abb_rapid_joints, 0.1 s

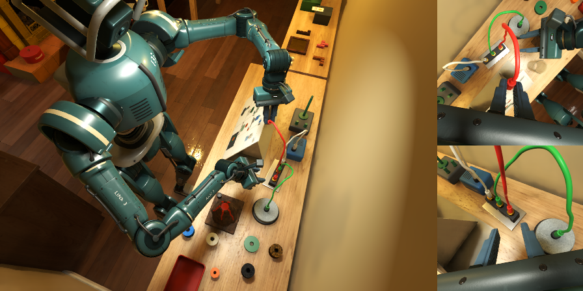R joints 60 28 -89 98 33 -46 45, 506 11 155, 51 45 -74, 66 -75 0, 37. L joints 87 41 -77 102 90 -87 -1, 482 129 354, 12 -21 -97, -88 -48 0, 13. Torso joints 493. Base. Camera 505 -407 996, -20 50 -85, 94 35 -1
T_ROB_R: MoveAbsJ [59.8,28.2,-89.4,98.4,32.5,-46.3,44.7], vmax, fine, tool0;
T_ROB_R: g_MoveTo 36.9;
T_ROB_L: MoveAbsJ [86.5,41.5,-76.9,102.4,89.8,-87.0,-0.8], vmax, fine, tool0;
T_ROB_L: g_MoveTo 12.8;
Set_torso [493.3];
Set_base [0.0,0.0,0.0];

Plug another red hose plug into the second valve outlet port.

T_ROB_R: MoveAbsJ [60.6,32.9,-89.2,103.9,33.9,-46.7,43.6], vmax, fine, tool0;
T_ROB_L: g_MoveTo 0.0;
Set_base [-0.1,0.0,0.0];
